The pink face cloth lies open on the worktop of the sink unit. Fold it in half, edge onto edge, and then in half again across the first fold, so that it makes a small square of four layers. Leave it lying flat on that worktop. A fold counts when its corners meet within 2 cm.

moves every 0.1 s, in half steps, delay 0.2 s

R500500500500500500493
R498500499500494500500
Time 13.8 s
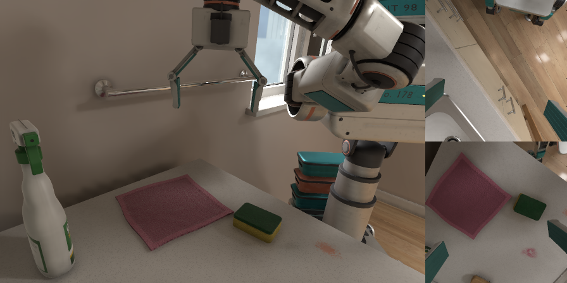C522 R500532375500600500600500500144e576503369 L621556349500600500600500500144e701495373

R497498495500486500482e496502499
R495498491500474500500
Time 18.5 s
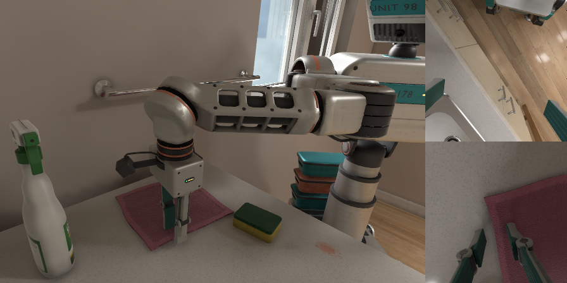C522 R482592355497600507439493579035e567527364 L621556349500600500600500500144e701495373

R490506512
R487508515503500500465
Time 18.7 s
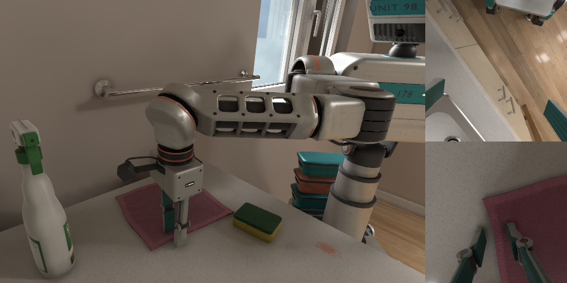C522 R481594356497600506438493578035e567529364 L621556349500600500600500500144e701494373

R489508514502500501500
R490508512
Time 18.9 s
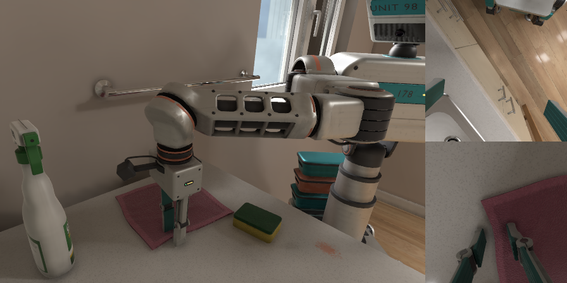C522 R481594356497600506439493579035e566529364 L621556349500600500600500500144e701494373

R495506506
R499502502498500499500
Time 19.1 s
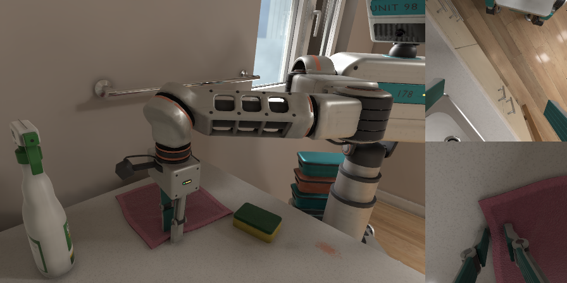C522 R480594358497600507438493578014e566529364 L621556349500600500600500500144e701495373

R496496505494500495500
R492488509488500490500
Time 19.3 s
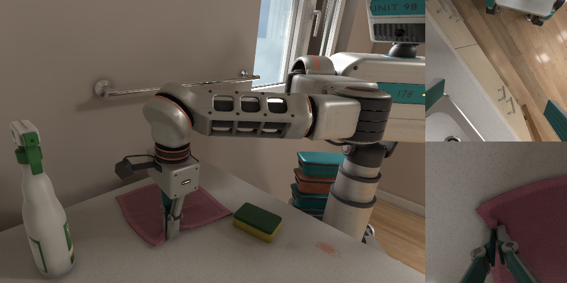C522 R479594358496600507438493578004e565529364 L621556349500600500600500500144e701495373

R486478520480500483500
R479470529472500480500
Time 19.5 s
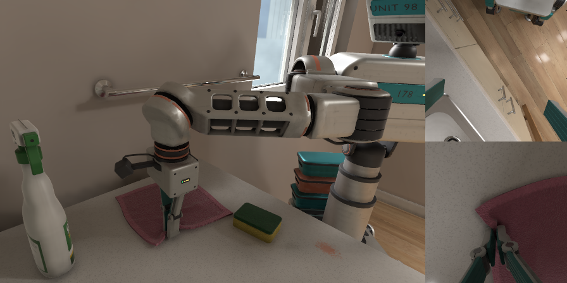C522 R479594359499600504438496579004e564527364 L621556349500600500600500500144e701495373

R474470535469500477500
R468470539468502476500
